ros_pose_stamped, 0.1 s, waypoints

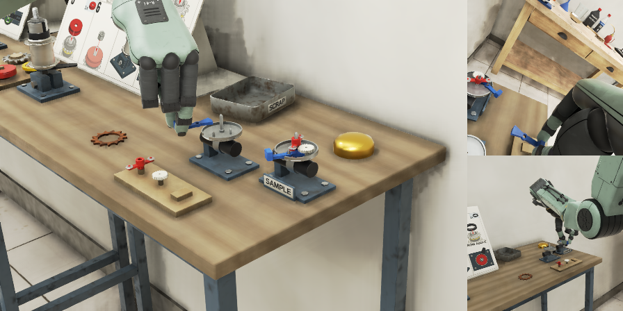R 464 -338 107, -2 0 -100, -52 -85 1, 0, tips 20 44 148, 22 69 150, 8 54 76, -14 51 68. Camera -194 -957 484, 70 56 -43, 61 -79 -5
pose: {position: {x: 0.4639, y: -0.3382, z: 0.1068}, orientation: {x: 0.963, y: -0.270, z: -0.010, w: 0.004}}
gripper: {position: 0.0000}
thumb: {thumb_x: 0.0199, thumb_y: 0.0439, thumb_z: 0.1483}
index: {index_x: 0.0220, index_y: 0.0691, index_z: 0.1501}
middle: {middle_x: 0.0082, middle_y: 0.0539, middle_z: 0.0761}
ring: {ring_x: -0.0136, ring_y: 0.0514, ring_z: 0.0677}

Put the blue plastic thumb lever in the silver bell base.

pose: {position: {x: 0.4938, y: -0.3280, z: 0.1068}, orientation: {x: 0.942, y: -0.336, z: -0.015, w: 0.001}}
thumb: {thumb_x: 0.0212, thumb_y: 0.0526, thumb_z: 0.1459}
index: {index_x: 0.0233, index_y: 0.0602, index_z: 0.1473}
middle: {middle_x: 0.0081, middle_y: 0.0531, middle_z: 0.0767}
ring: {ring_x: -0.0135, ring_y: 0.0506, ring_z: 0.0682}
